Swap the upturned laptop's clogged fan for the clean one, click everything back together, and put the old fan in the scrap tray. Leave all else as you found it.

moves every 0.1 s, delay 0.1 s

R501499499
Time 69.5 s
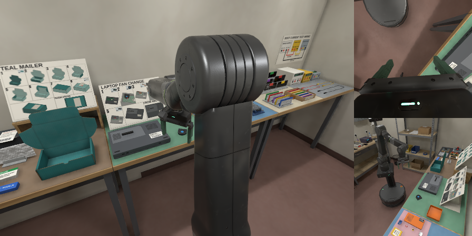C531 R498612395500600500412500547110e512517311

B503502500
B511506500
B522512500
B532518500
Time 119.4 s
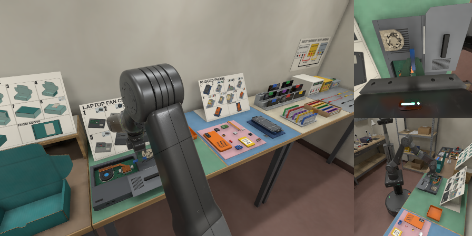C531 R452646398500600500545500411011e486532330

R463505494
R473510495
R484514497
R494517499
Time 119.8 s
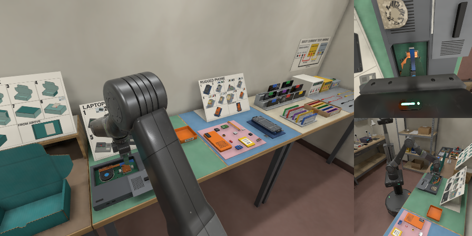C531 R439649396501600500544500410011e478537331

R498517499
R501511499
hold
hold
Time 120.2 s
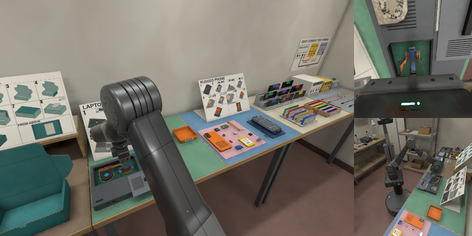C531 R437655396500600500544500410011e475540333

hold
R500501499
R500503500
R500503500
R501503499
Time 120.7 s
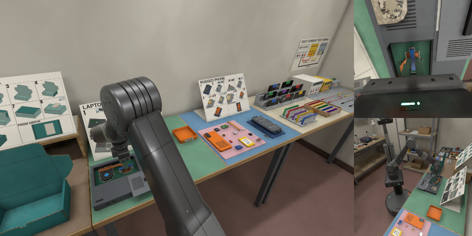C531 R437656396500600500544500410011e474540333

R501504499
R501504500
R501504500
R501506500
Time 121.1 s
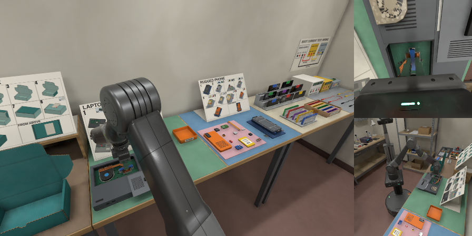C531 R437657396500600500544500410011e474541334

hold
hold
R501503500
R501500499
R501499500
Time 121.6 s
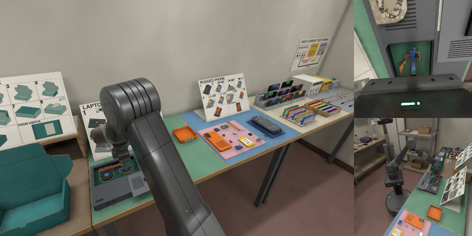C531 R437657396500600500544500410011e474541334

R501498500
R501497500
hold
hold
R501497500500500500517
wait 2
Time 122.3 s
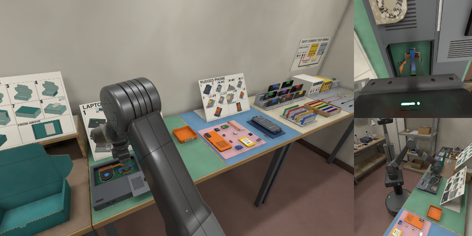C531 R437657396500600500544500410011e474541333

hold
hold
hold
R501493499
R501481499
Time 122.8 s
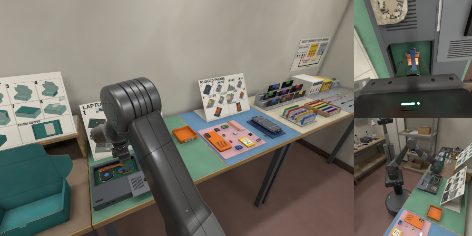C531 R437657396500600500544500410028e474540333

R508475495
R519477490
R532484484500500500508
R543493479
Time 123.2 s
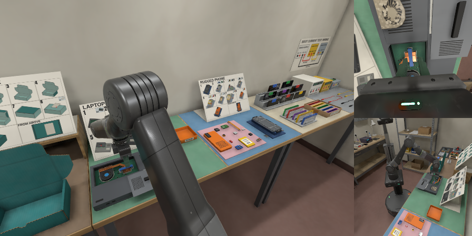C531 R441648394500600500544500410028e479535329

R549499476500500499500
R548500475
R542501478
R534502482
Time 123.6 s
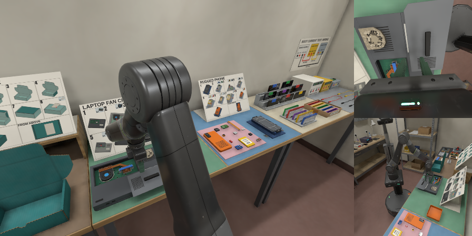C531 R460647384501600500544500410036e490526322

R523502488500500499500
R510500495
hold
hold
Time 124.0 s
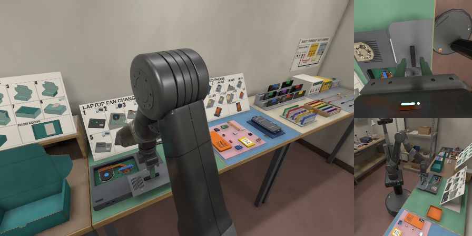C531 R470647379501600500544500410036e495523319

hold
R501505498
R502511498
R502514499
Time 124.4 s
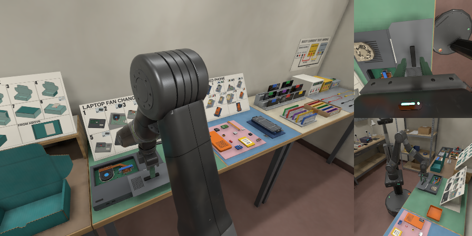C531 R470648379502600500544500410036e495524319

R501513499
R501507499
hold
hold
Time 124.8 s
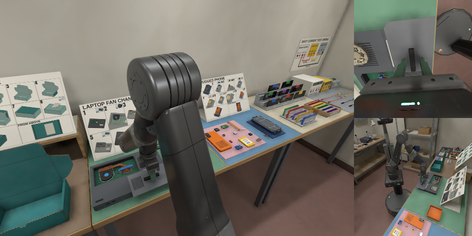C531 R471653379502600500544499410036e493525322

R501499499500500500464
hold
R500500500
hold
hold
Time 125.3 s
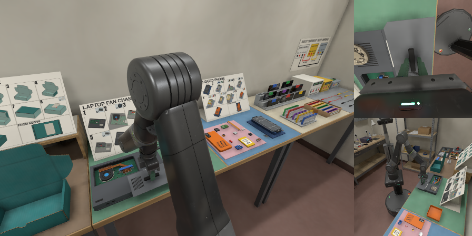C531 R471653379502600500544499410014e493525322

hold
R501499499
R501494499
R501487500
R501482500
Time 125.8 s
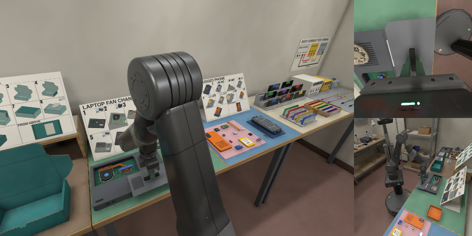C531 R471652378502600500544499410013e493525321

R501481500
R501487500
hold
hold
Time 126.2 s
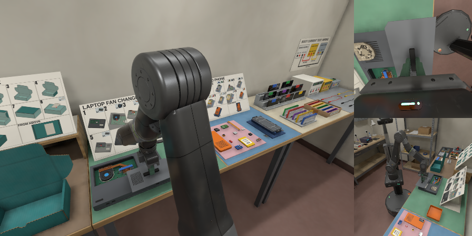C531 R471646379502600500544499410013e496523318

R500500499
hold
hold
R490500503
R477500507
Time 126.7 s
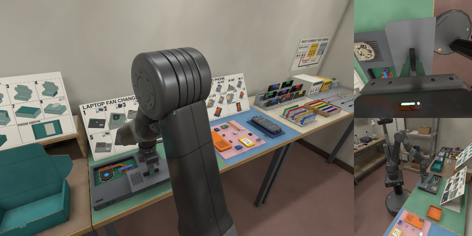C531 R471646379502600500544499410013e496523318

R466501511
R460502512500499501500
R456501512
R455500513
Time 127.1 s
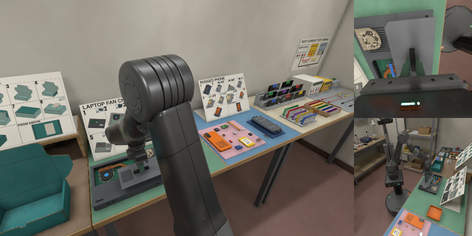C531 R457647383502600500544499410013e488527322

R454500513
R455500513500500501500
R461502511
R470506509
